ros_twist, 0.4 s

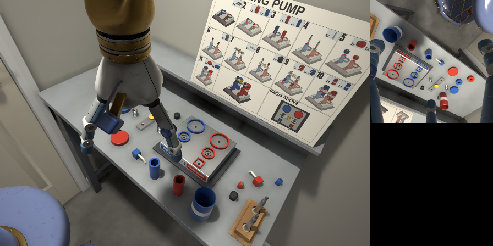R 359 -155 304, 0 0 -100, 0 100 0, 142, tips 0 -82 147, 71 41 147, -71 41 147. Base. Camera 187 -337 589, 61 32 -73, 54 -84 8

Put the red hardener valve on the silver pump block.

twist: {linear: {x: 0.001, y: -0.001, z: 0.000}, angular: {x: 0.00, y: 0.00, z: 0.00}}
gripper: {position: 0.142}
thumb: {thumb_x: 0.000, thumb_y: 0.000, thumb_z: 0.000}
index: {index_x: 0.000, index_y: 0.000, index_z: 0.000}
middle: {middle_x: 0.000, middle_y: 0.000, middle_z: 0.000}
cmd_vel: {linear: {x: 0.128, y: -0.165}, angular: {z: 0.000}}
